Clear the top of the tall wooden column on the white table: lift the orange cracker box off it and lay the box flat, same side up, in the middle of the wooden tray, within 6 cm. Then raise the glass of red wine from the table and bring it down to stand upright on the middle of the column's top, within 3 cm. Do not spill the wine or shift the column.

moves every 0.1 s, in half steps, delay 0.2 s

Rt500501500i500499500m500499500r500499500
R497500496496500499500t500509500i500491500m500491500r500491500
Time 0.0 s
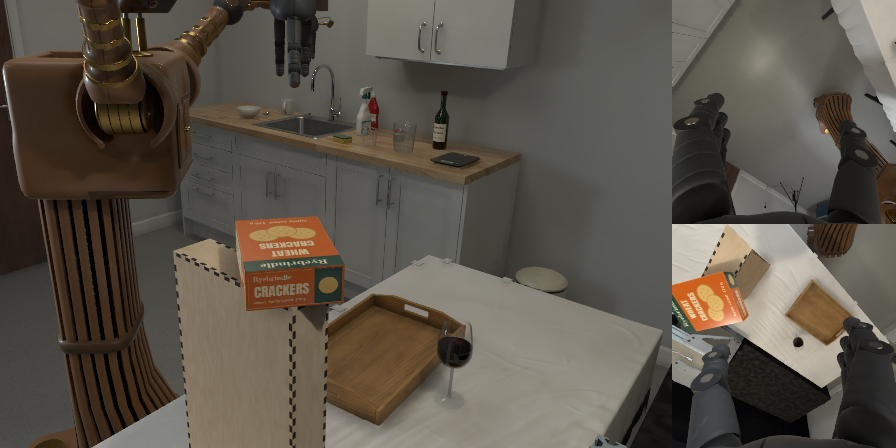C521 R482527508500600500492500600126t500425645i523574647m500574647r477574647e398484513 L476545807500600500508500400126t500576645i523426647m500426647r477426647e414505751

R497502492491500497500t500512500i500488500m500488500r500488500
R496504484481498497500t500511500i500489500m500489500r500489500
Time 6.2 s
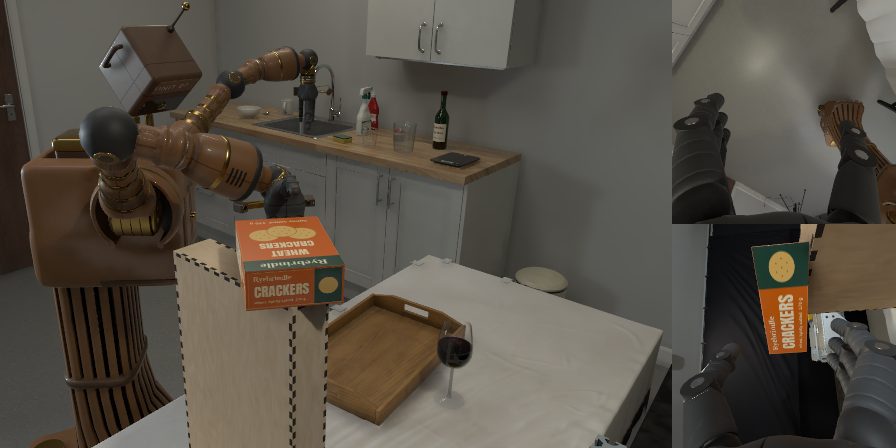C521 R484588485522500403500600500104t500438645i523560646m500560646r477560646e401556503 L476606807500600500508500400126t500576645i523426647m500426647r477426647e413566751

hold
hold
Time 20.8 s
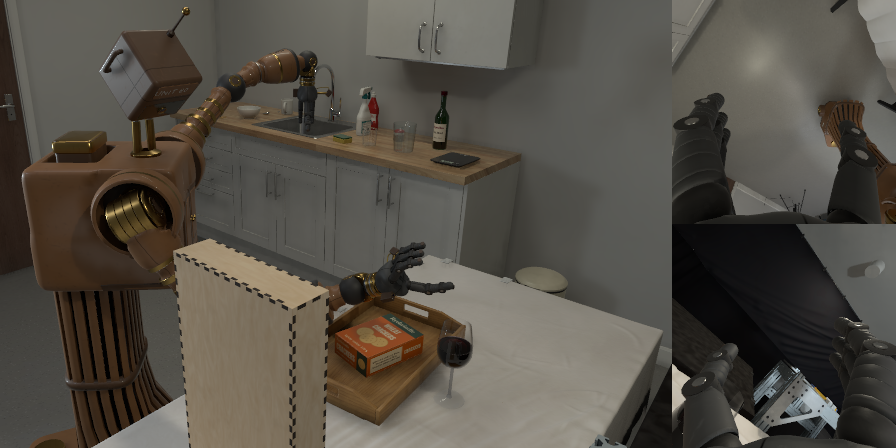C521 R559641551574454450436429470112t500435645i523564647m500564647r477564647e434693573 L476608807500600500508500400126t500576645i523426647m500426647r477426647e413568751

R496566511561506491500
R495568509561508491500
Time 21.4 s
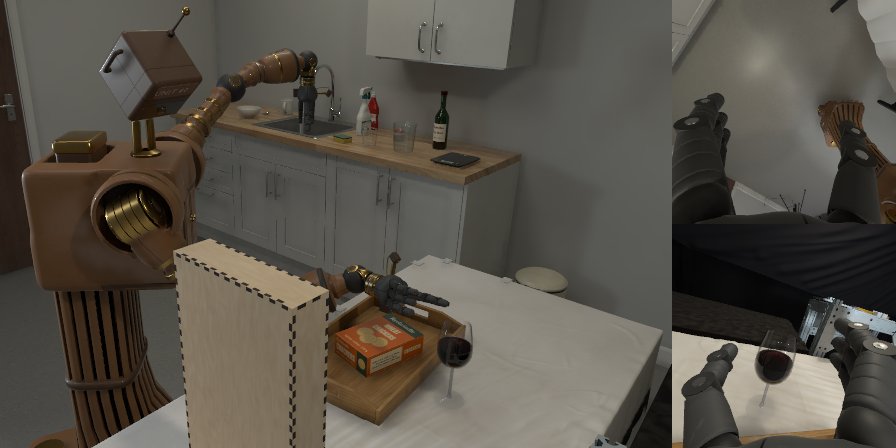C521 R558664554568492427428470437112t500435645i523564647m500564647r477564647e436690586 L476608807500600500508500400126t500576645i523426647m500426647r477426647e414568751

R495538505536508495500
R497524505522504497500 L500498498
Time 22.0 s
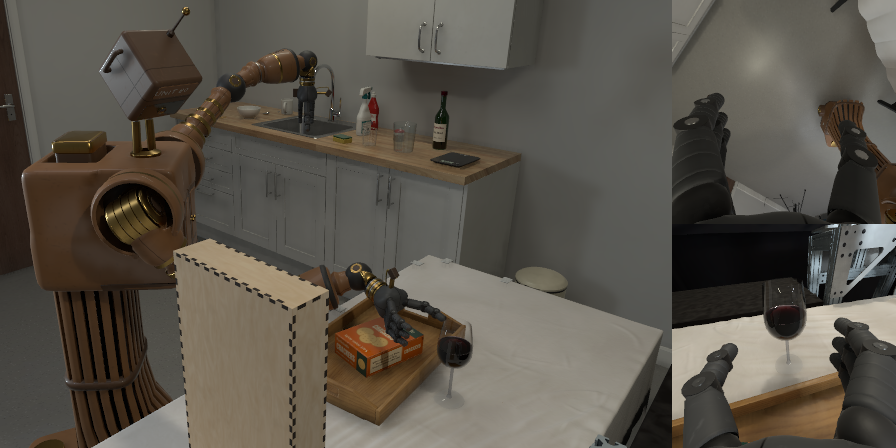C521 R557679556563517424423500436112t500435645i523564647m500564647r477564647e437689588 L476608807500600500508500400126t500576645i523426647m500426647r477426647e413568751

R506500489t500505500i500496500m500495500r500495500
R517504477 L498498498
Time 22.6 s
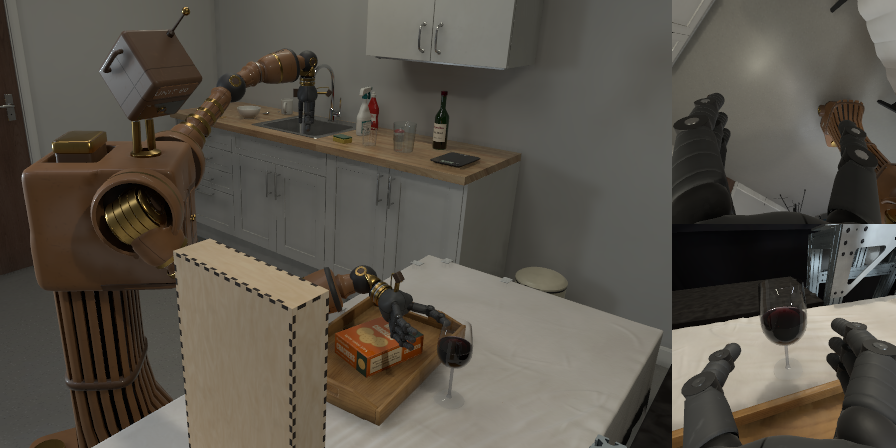C521 R561680550563518424423500436103t500439645i523560647m500560647r477560646e441687584 L476607807500600500508500400126t500576645i523426647m500426647r477426647e414567751

R537510452t500505501i500497501m500496501r500496501
R522504470t500499499i500500499m500501500r500501500
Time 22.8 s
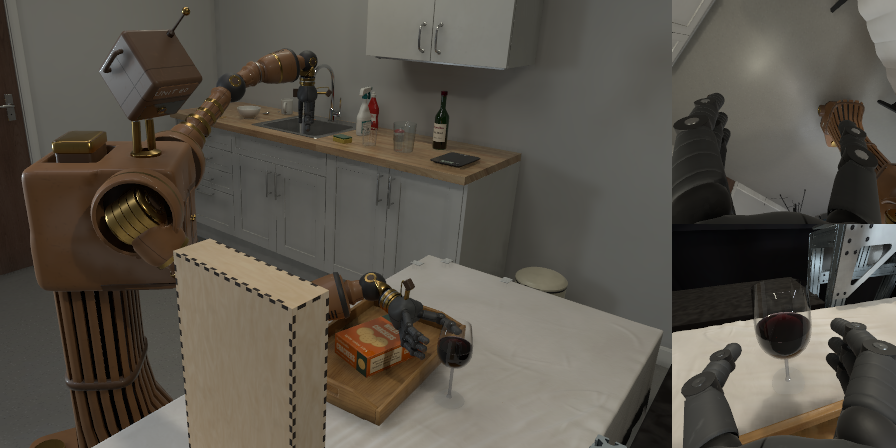C521 R567681543563517424423500436102t500440646i523560647m500560647r477559647e446684578 L476607807500600500508500400126t500576645i523426647m500426647r477426647e414568751

R510500486m500501500
hold
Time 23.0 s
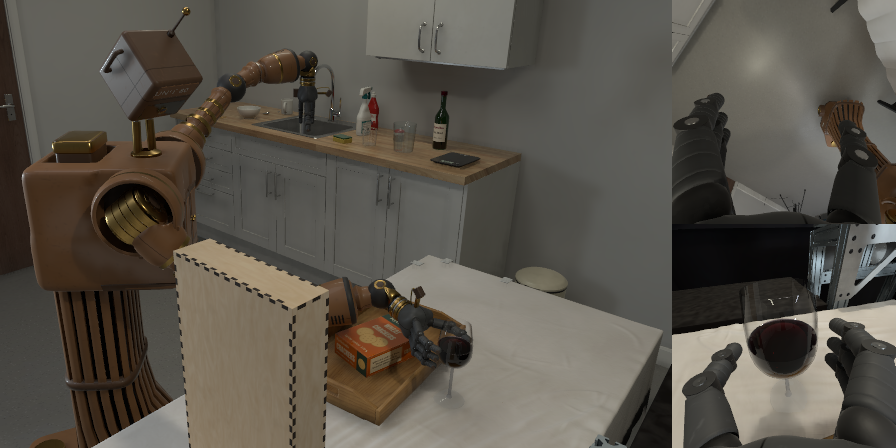C521 R570683538562517424423500437100t500440646i523559647m500558647r477558647e449681574 L476608807500600500508500400126t500576645i523426647m500426647r477426647e414568751

hold
Rt500504500i500496500m500497500r500497500
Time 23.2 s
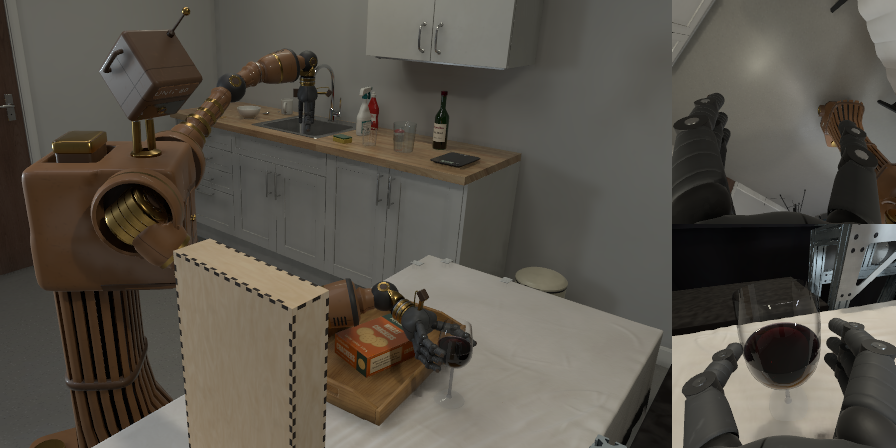C521 R572683536563518424423500436100t500441646i523558647m500558647r477558647e451680573 L476608807500600500508500400126t500576645i523426647m500426647r477426647e414568751

Rt500512500i500488500m500489500r500489500
R498498500i500487500
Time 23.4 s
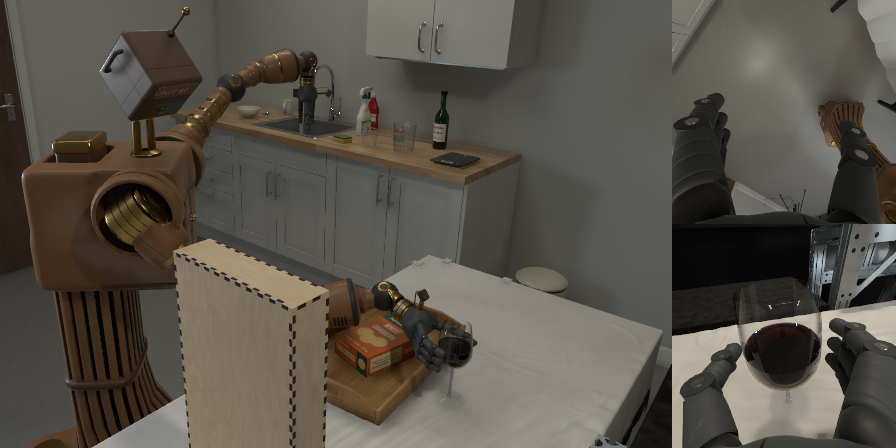C521 R573683536563518424423500436101t500440645i523559646m500559647r477559647e451680573 L476608807500600500508500400126t500576645i523426647m500426647r477426647e414568751

Rt500509500i500488500m500489500r500489500
R500500502t500503500i500488500m500489500r500489500
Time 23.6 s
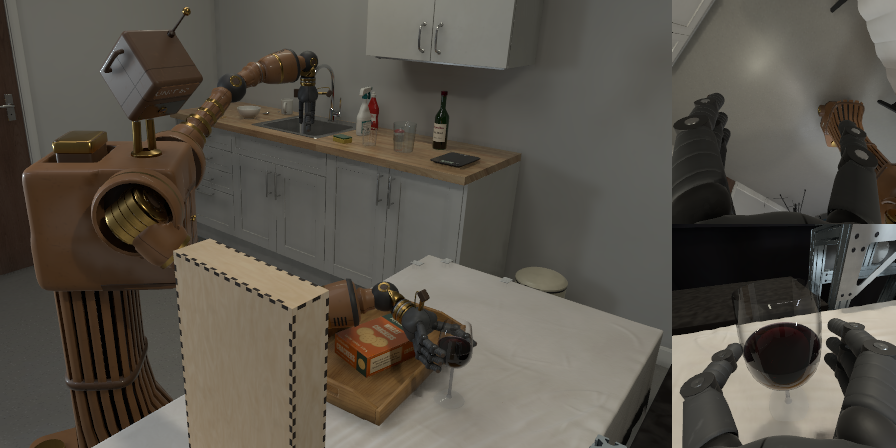C521 R572683535563518424423500436094t500443645i523555646m500556647r477555647e450680573 L477608807500600500508500400126t500576645i523426647m500426647r477426647e414568751

Rt500492500i500489500m500489500r500489500
Ri500495500m500490500r500490500
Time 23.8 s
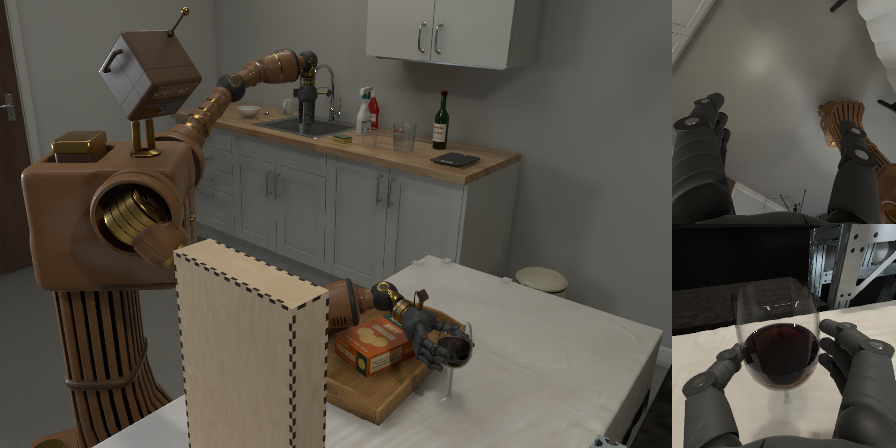C521 R572683535563518424423500436081t500449645i523546646m500548647r477548647e450680573 L476607807500600500508500400126t500576645i523426647m500426647r477426647e414568751

Ri500501500m500501500r500495500
R500500500t500506500i500499500m500500499r500500499
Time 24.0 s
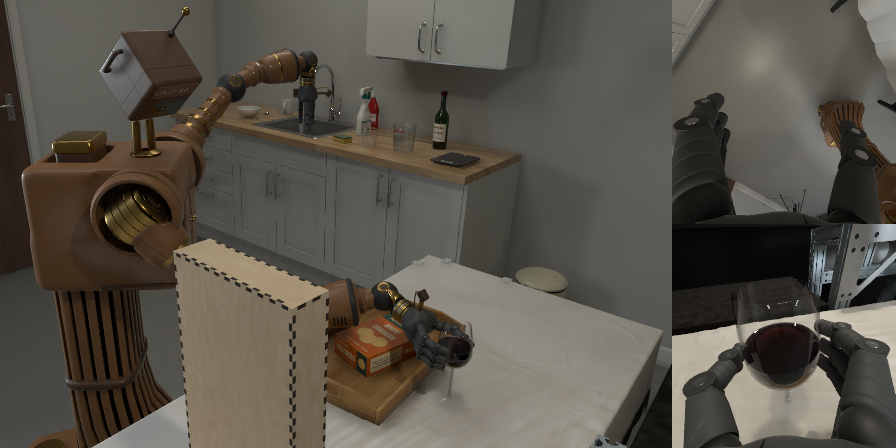C521 R572683536563518424423500436077t500448645i523541647m500543647r477542647e450680573 L476608807500600500508500400126t500576645i523426647m500426647r477426647e414568751

Rt500515500i500496500m500497499r500498499
R500498498t500521499i500491499m500492499r500495499
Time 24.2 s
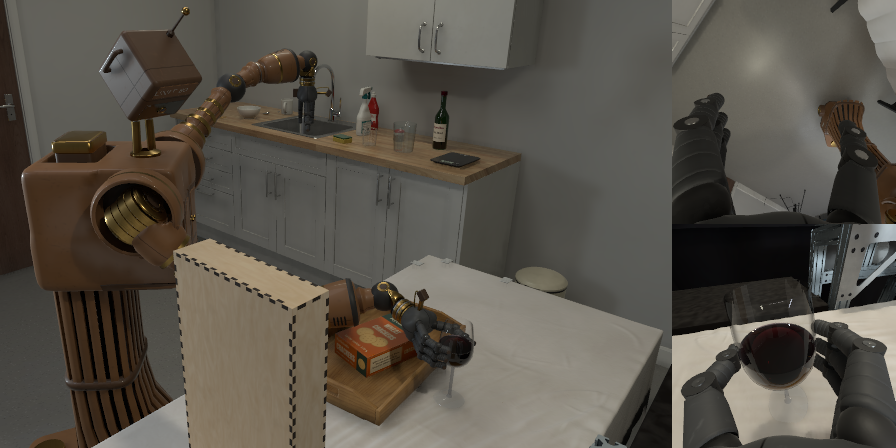C521 R572683536563518424423500436079t500443645i523539647m500540647r477537647e450680573 L476607807500600500508500400126t500576645i523426647m500426647r477426647e414568751

Rt500518499i500491499m500491499r500494499
Rt500518499i500488499m500488499r500492500
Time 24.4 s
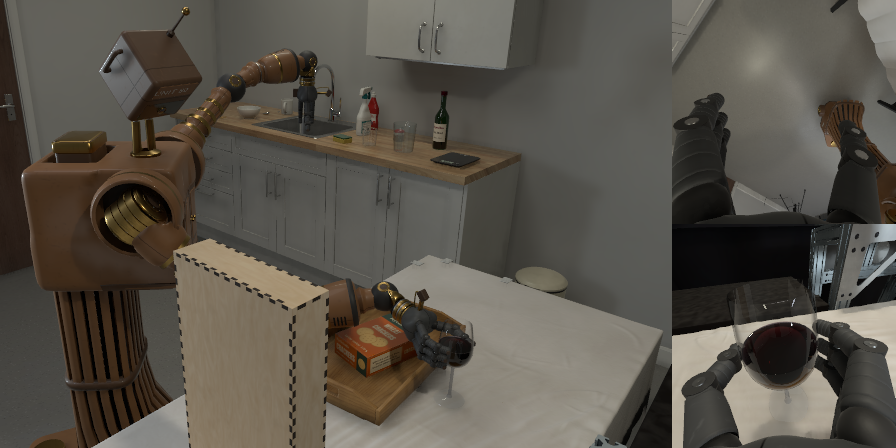C521 R572683536563518424423500436076t500447645i523540647m500541647r477537646e450680573 L476608807500600500508500400126t500576645i523426647m500426647r477426647e414568751

R498498500i500487499
hold
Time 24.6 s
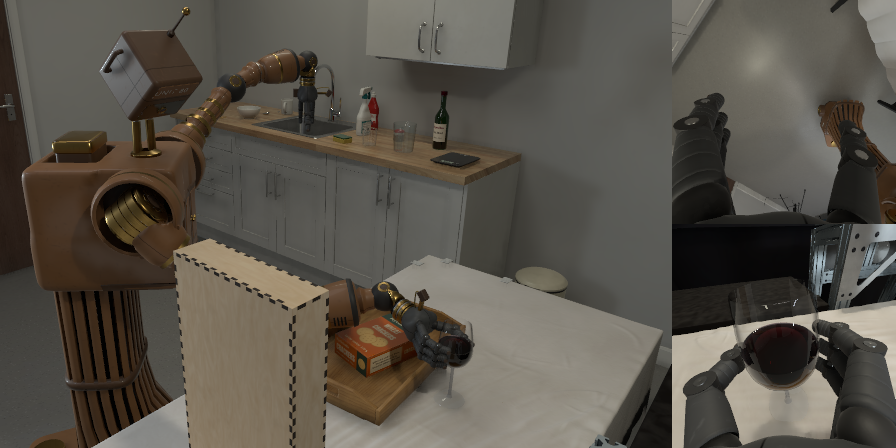C521 R572683536563518424423500436073t500450645i523540647m500541647r477536646e450680573 L476608807500600500508500400126t500576645i523426647m500426647r477426647e414568751

Rr500493499
hold
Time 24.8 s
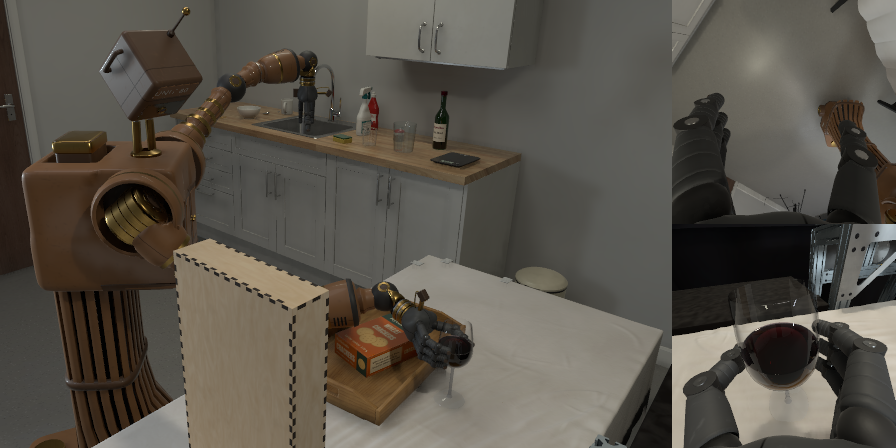C521 R572683536563518424423500436073t500450645i523540647m500541647r477536646e450680573 L476608807500600500508500400126t500576645i523426647m500426647r477426647e414568751

R500494500
R500486500
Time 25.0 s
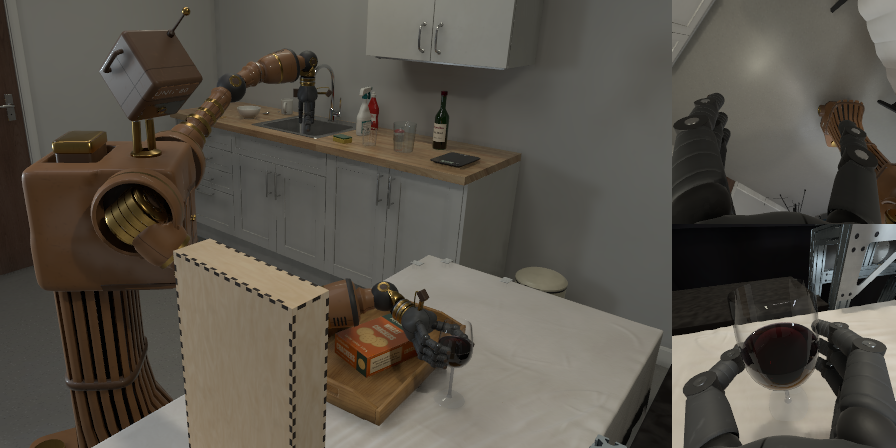C521 R572683536563518424423500436073t500450645i523539647m500541647r477536647e450680573 L476608807500600500508500400126t500576645i523426647m500426647r477426647e414568751

R498470500
R496454499
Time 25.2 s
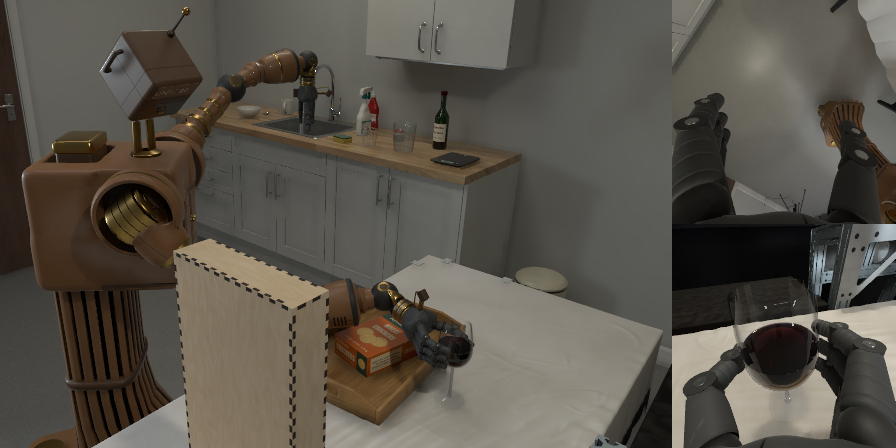C521 R572683536563518424423500436073t500450645i523539647m500541647r477535647e450680573 L476608807500600500508500400126t500576645i523426647m500426647r477426647e414568751

R489440492500506498500
R477432481500512498500
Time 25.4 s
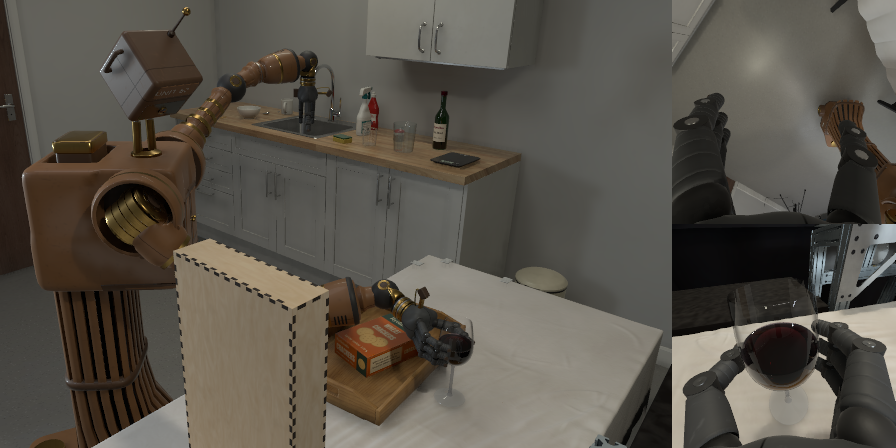C521 R572682536563518424423500436073t500450645i523539647m500541647r477535647e451680573 L477608807500600500508500400126t500576645i523426647m500426647r477426647e414568751

R467426471500516500500
R460420464500520500500
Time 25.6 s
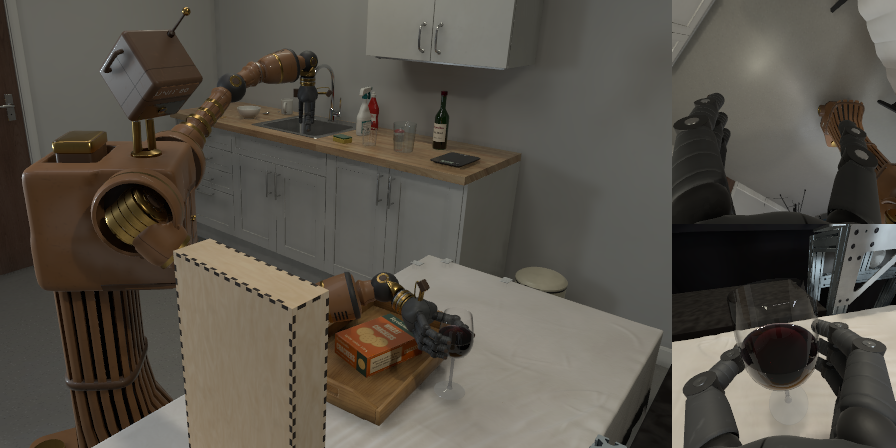C521 R571675535562517423422500437073t500450645i523539647m500541647r477535647e451680573 L476608807500600500508500400126t500576645i523426647m500426647r477426647e414568751

R455414460500522500500
R452414461500522500500
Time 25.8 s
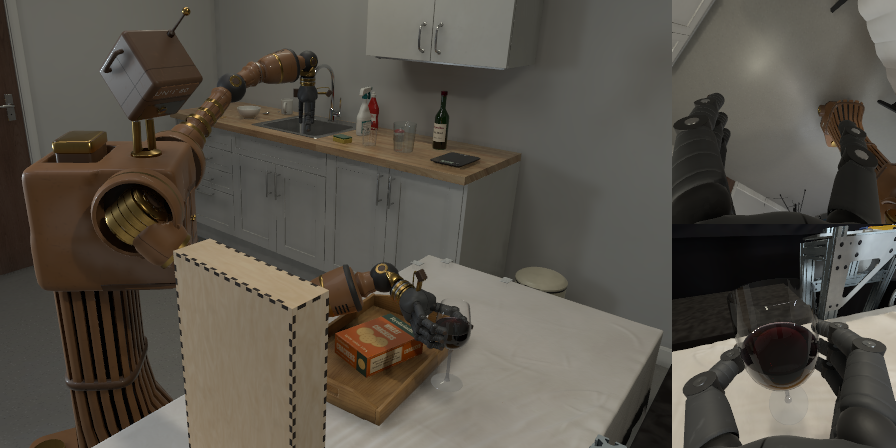C521 R568667532557518420419500442073t500450645i523539647m500541647r477535647e452679572 L476608807500600500508500400126t500576645i523426647m500426647r477426647e414568751

R452414461500520500500
R449416459500520500500
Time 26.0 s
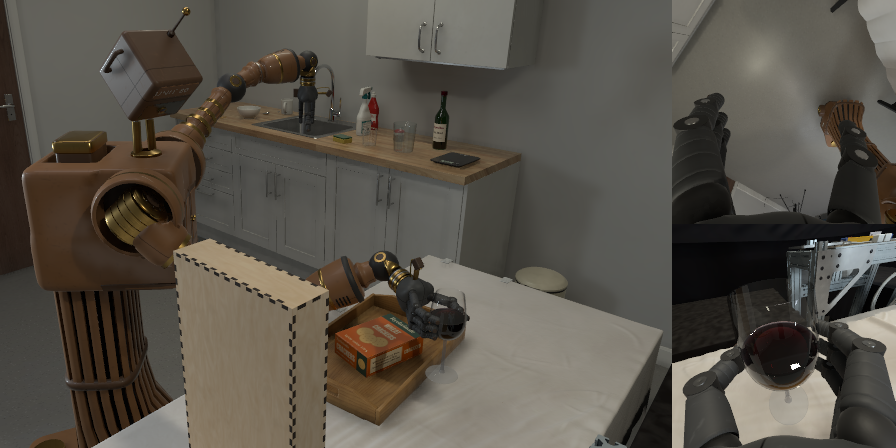C521 R563658527551518416414500449073t500450645i523539647m500541647r477535647e453678571 L476608807500600500508500400126t500576645i523426647m500426647r477426647e414568751

R449416459498522500500 L498498500
R447414460498522498500
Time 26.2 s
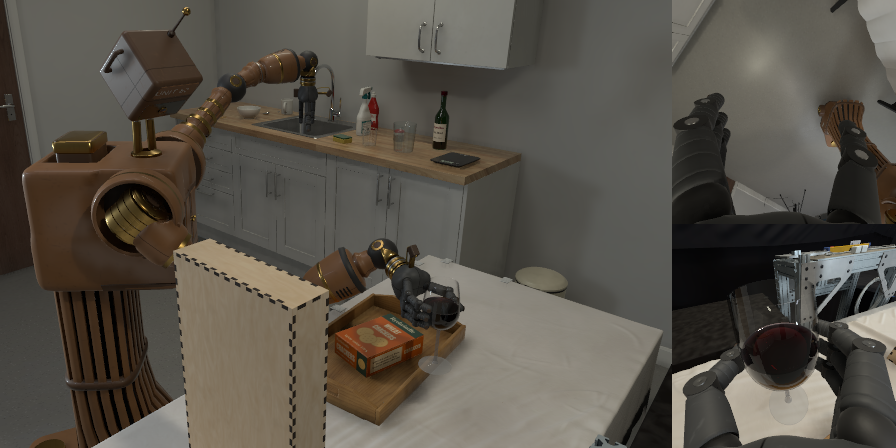C521 R558649523544518412411500455073t500450645i523539647m500541647r477535647e455676569 L477608807500600500508500400126t500576645i523426647m500426647r477426647e414568751

R447416460500520500500 L498500500
R449418457500520500500 L500500498
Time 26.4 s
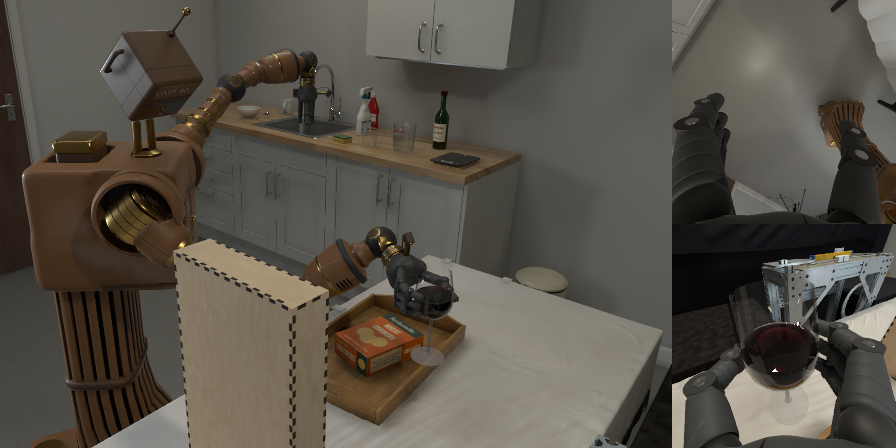C521 R552640519537518409407500462073t500450645i523539647m500541647r477535647e457674567 L476608808500600500509500400126t500576645i523426647m500426647r477426647e413568751

R449418459500520500500 L502498498
R445416460500520500500 L500498500
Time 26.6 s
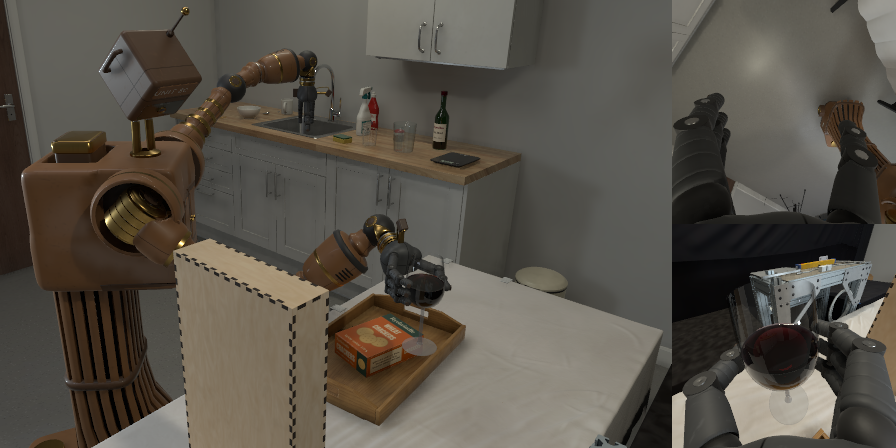C521 R548633516532517407405500467073t500450645i523539647m500541647r477535647e459671565 L476607807500600500508500400126t500576645i523426647m500426647r477426647e413568751

R445418460500520500500
R446418462500518498500
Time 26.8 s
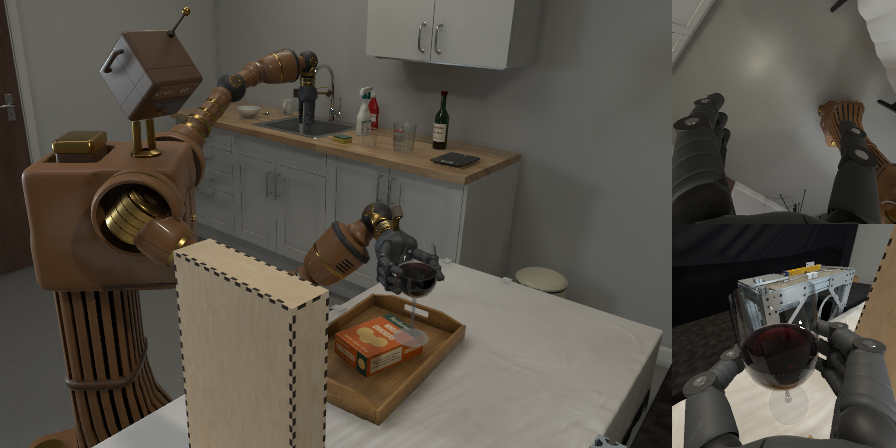C521 R541622510523517404403500476073t500450645i523539647m500541647r477535647e461667562 L477607807500600500508500400126t500576645i523426647m500426647r477426647e414568751

R446418462500518500500 L496500501
R445420460500518500500
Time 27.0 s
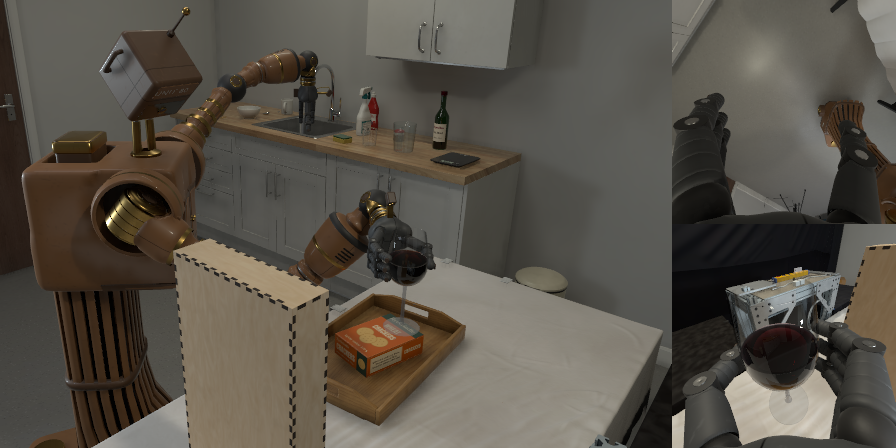C521 R535614505516518403401500483073t500450645i523539647m500541647r477535647e463663559 L477608807500600500508500400126t500576645i523426647m500426647r477426647e414568751

R443420458500518500500
R443422460500518500500
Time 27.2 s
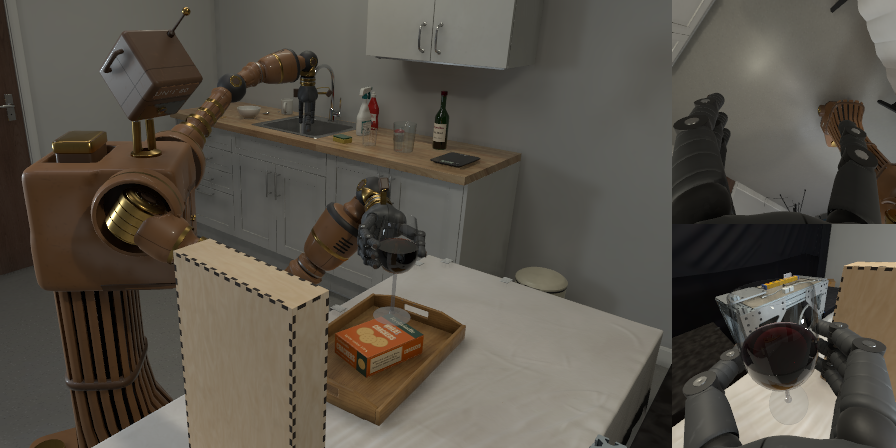C521 R529605501510518402401500490073t500450645i523539647m500541647r477535647e466659556 L476608807500600500508500400126t500576645i523426647m500426647r477426647e414568751

R441422460500518500500
R439422461498516498500
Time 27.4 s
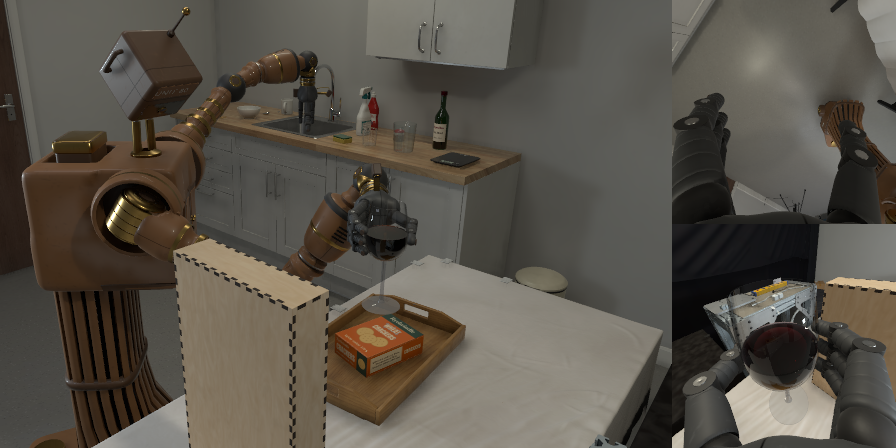C521 R522597496503518402400500497073t500450645i523539647m500541647r477535647e467654552 L476608807500600500508500400126t500576645i523426647m500426647r477426647e414568751

R439422461498516498500
R437424459500516500500
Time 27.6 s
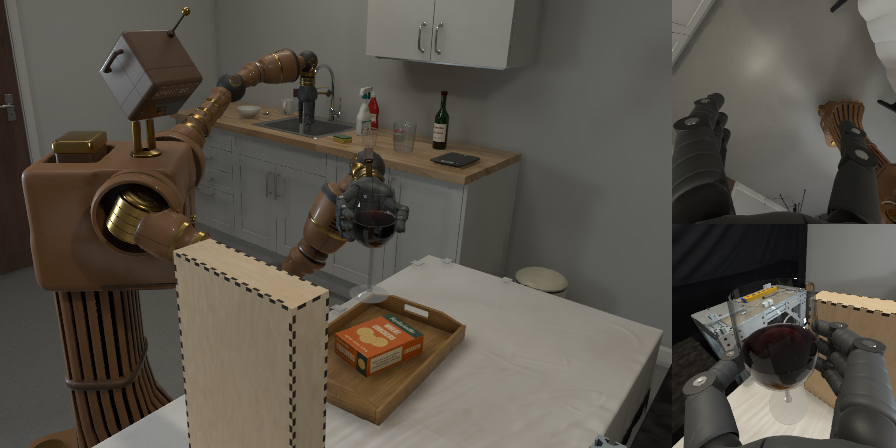C521 R516588492497518402400499503073t500450645i523539647m500541647r477535647e469648549 L476608807500600500508500400126t500576645i523426647m500426647r477426647e413568751

R437426459500516500500
R437428459500516500500
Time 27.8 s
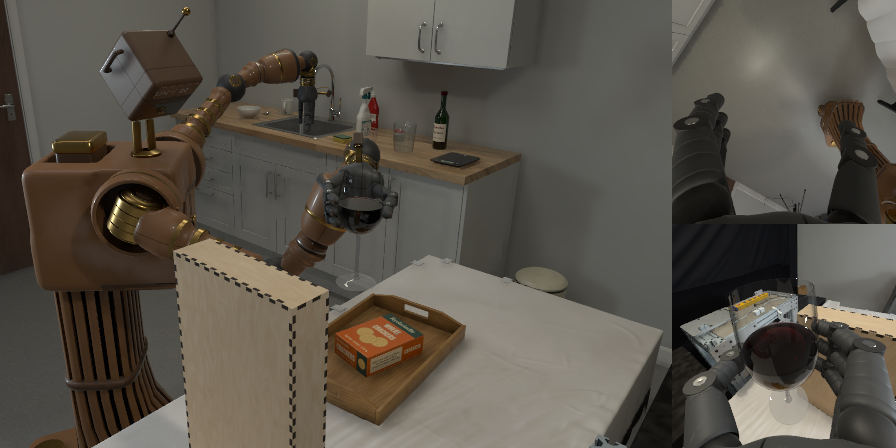C521 R509580487491517402400500509073t500450645i523539647m500541647r477535647e470643545 L476608807500600500508500400126t500576645i523426647m500426647r477426647e413568751

R437430457500518500500
R434432453500516500500
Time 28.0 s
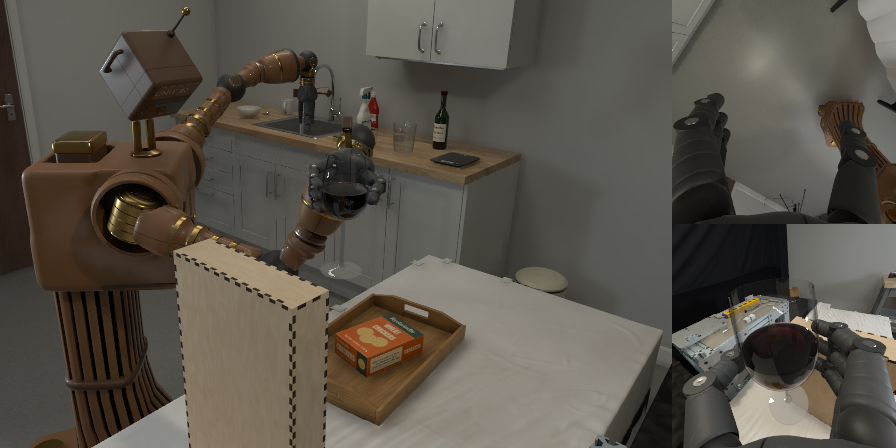C521 R502572483485517403401500515073t500450645i523539647m500541647r477535647e470637541 L476608807500600500508500400126t500576645i523426647m500426647r477426647e413568751

R432440450498516500500
R427450446498516500500
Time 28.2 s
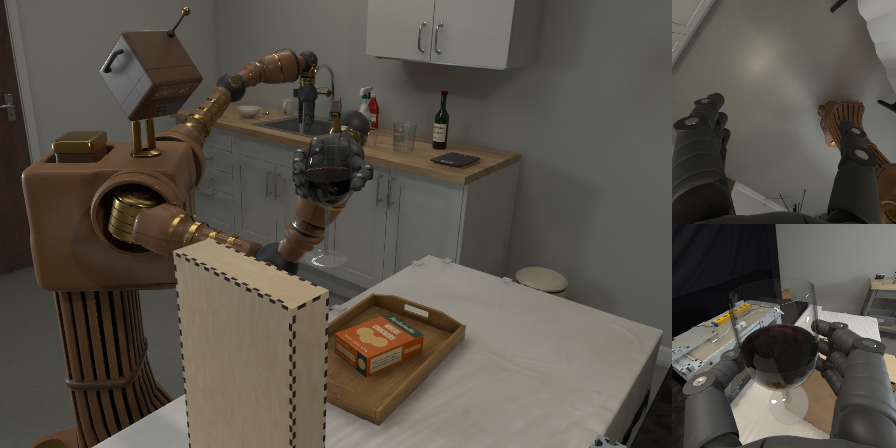C521 R495565478479518404402500522073t500450645i523539647m500541647r477535647e470631538 L476608807500600500508500400126t500576645i523426647m500426647r477426647e413568751

R427462446500516500500
R427474446500516500500
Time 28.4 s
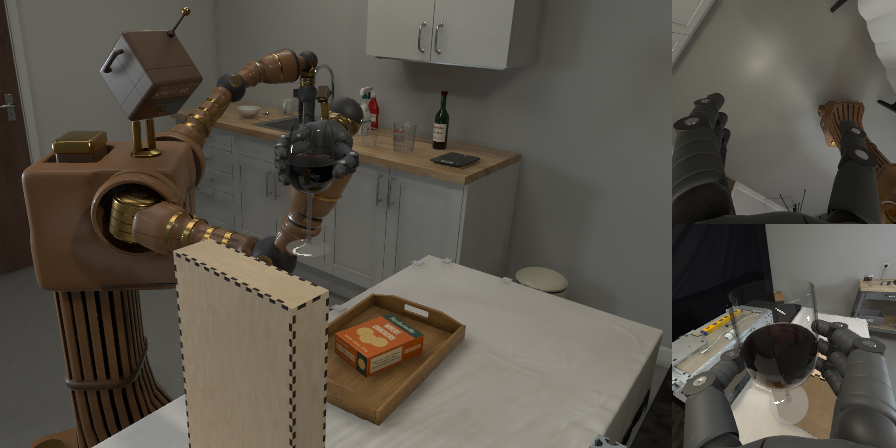C521 R490560474475518405403500526073t500450645i523539647m500541647r477535647e469626534 L476608807500600500508500400126t500576645i523426647m500426647r477426647e413568751

R436486453500514500500
R450494461500512500500
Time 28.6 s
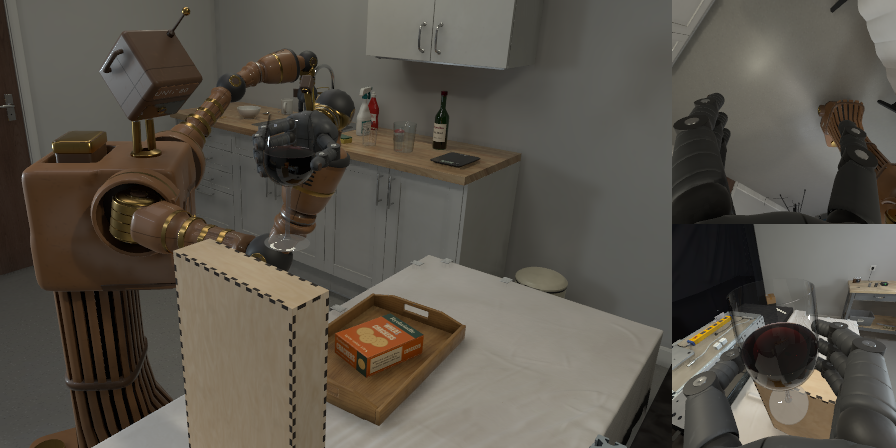C521 R480554467467517407406500533073t500450645i523539647m500541647r477535647e467623528 L476608807500600500508500400126t500576645i523426647m500426647r477426647e413568751

R464506473500508500500
R477518483500506500500
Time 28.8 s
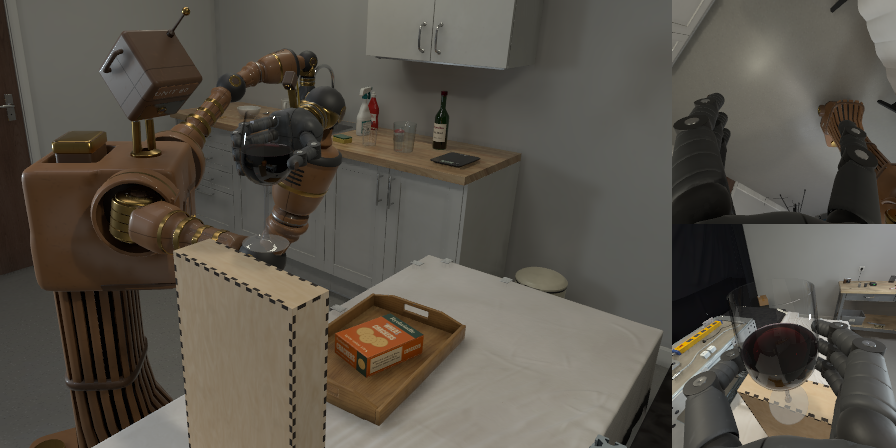C521 R473553461462518409408500539073t500450645i523539647m500541647r477535647e464622523 L476608807500600500508500400126t500576645i523426647m500426647r477426647e413568751

R489524492
R495522497
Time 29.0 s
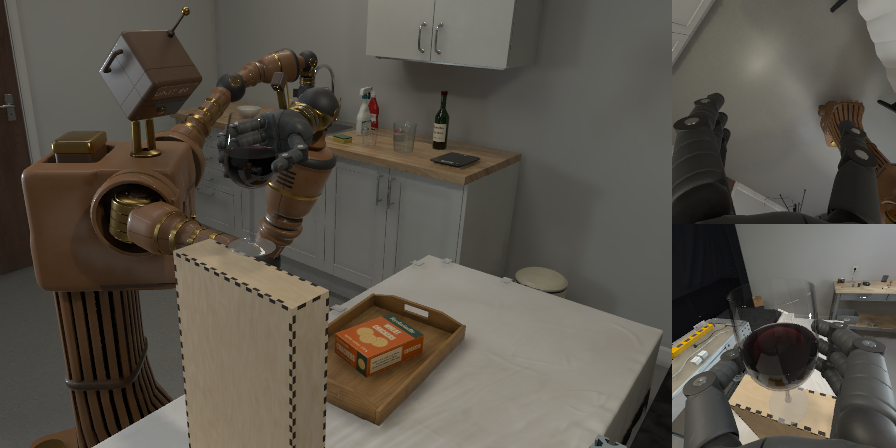C521 R468553458459518411409500542073t500450645i523539647m500541647r477535647e462622519 L476607807500600500508500400126t500576645i523426647m500426647r477426647e413568751

R498514500
R498504502
